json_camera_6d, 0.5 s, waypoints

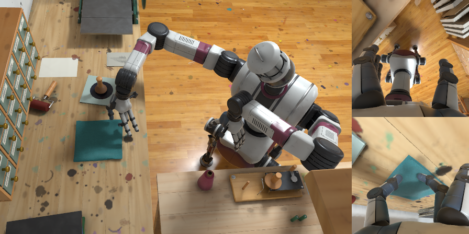R -265 16 1348, -30 71 64, 78 57 -27, 32, tips 0 -27 144, 23 101 130, 0 23 146, -23 101 131. L 207 77 1282, -10 55 83, -78 -56 28, 126, tips 0 76 145, 23 -74 147, 0 -74 147, -23 -74 147. Camera 1189, 10 -55 -83
{"right": {"position": [-0.265, 0.016, 1.348], "rotation": [0.559, -0.418, 0.717, 0.775, 0.570, -0.272], "gripper": 0.032, "thumb": [0.000, -0.027, 0.144], "index": [0.023, 0.101, 0.130], "middle": [0.000, 0.023, 0.146], "ring": [-0.023, 0.101, 0.131]}, "left": {"position": [0.207, 0.077, 1.282], "rotation": [-0.621, 0.616, -0.485, -0.777, -0.564, 0.279], "gripper": 0.126, "thumb": [0.000, 0.076, 0.145], "index": [0.023, -0.074, 0.147], "middle": [0.000, -0.074, 0.147], "ring": [-0.023, -0.074, 0.147]}}

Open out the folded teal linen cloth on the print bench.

{"right": {"position": [-0.271, 0.031, 1.360], "rotation": [0.555, -0.416, 0.720, 0.776, 0.570, -0.270], "gripper": 0.034, "thumb": [0.000, -0.027, 0.145], "index": [0.023, 0.103, 0.129], "middle": [0.000, 0.025, 0.147], "ring": [-0.023, 0.102, 0.129]}, "left": {"position": [0.208, 0.077, 1.282], "rotation": [-0.622, 0.614, -0.486, -0.776, -0.565, 0.281], "gripper": 0.126, "thumb": [0.000, 0.076, 0.145], "index": [0.023, -0.074, 0.147], "middle": [0.000, -0.074, 0.147], "ring": [-0.023, -0.074, 0.147]}}
